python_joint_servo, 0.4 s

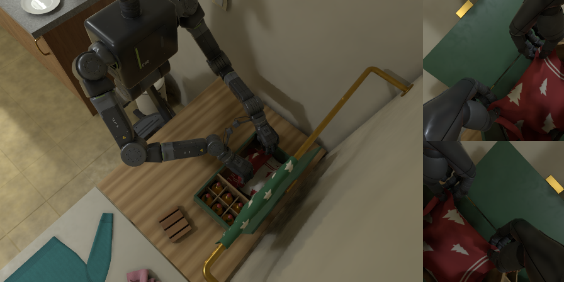R joints 48 15 -64 77 7 -52 47, 606 -20 887, 30 0 -95, 91 29 29, 0, tips 16 45 122, 22 60 126, 3 58 125, -12 52 122, -27 54 110. L joints 28 14 -25 83 13 -50 6, 606 137 886, 31 -1 -95, -91 30 -29, 0, tips 17 -45 121, 23 -60 125, 4 -58 125, -12 -53 122, -27 -54 109. Torso joints 382. Base. Camera 690 -449 2052, -23 35 -91, 75 66 7
right.servo_j([0.832, 0.265, -1.108, 1.340, 0.127, -0.904, 0.821])
right.gripper.move(0.000)
right.move_thumb(0.016, 0.045, 0.122)
right.move_index(0.022, 0.060, 0.126)
right.move_middle(0.003, 0.058, 0.125)
right.move_ring(-0.012, 0.052, 0.122)
right.move_little(-0.027, 0.054, 0.110)
left.servo_j([0.489, 0.237, -0.431, 1.457, 0.231, -0.877, 0.102])
left.gripper.move(0.000)
left.move_thumb(0.017, -0.045, 0.121)
left.move_index(0.023, -0.060, 0.125)
left.move_middle(0.004, -0.058, 0.125)
left.move_ring(-0.012, -0.053, 0.122)
left.move_little(-0.027, -0.054, 0.109)
torso.move(0.382)
base.move(0.000, 0.000, 0.000)

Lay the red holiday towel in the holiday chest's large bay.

right.servo_j([0.842, 0.247, -1.110, 1.286, 0.120, -0.872, 0.815])
right.move_thumb(0.020, 0.070, 0.108)
right.move_index(0.020, 0.040, 0.118)
right.move_middle(0.004, 0.048, 0.121)
left.servo_j([0.511, 0.230, -0.438, 1.406, 0.234, -0.842, 0.095])
left.move_thumb(0.020, -0.070, 0.108)
left.move_index(0.020, -0.040, 0.117)
left.move_middle(0.004, -0.049, 0.121)
left.move_ring(-0.012, -0.052, 0.122)
